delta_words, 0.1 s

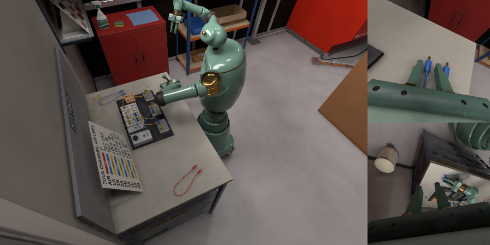R -84 866 1581, -23 90 -37, 86 1 -52, 26. L -175 1155 1253, -55 58 60, 74 0 68, 27. Base. Camera 2020, 0 80 60, 100 0 0

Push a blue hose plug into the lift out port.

R right 0 L down 3 tipnear 1 close 27 B500500500
